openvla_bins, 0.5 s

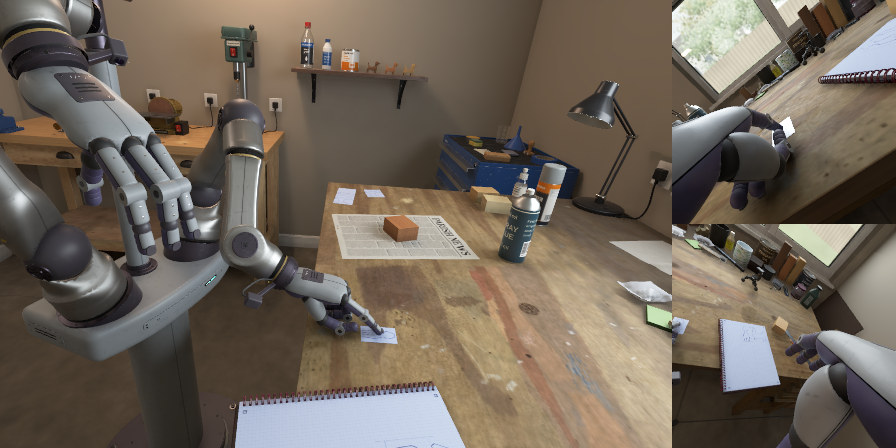R -217 -7 392, -6 91 41, 86 26 -45, 106, tips 17 -25 128, 30 128 130, 6 129 130, -19 129 126. L 7 212 703, 28 88 39, -96 24 15, 0, tips 36 -86 104, 30 -128 131, 5 -28 84, -11 -25 77. Camera 1365, 6 -91 -41

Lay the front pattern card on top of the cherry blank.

128 128 128 128 128 128 255 128 128 128 128 128 128 128 128 128 128 128 128 66 124 128 128 128 128 0 128 128 128 127 129 129 128 128 128 128 128 128
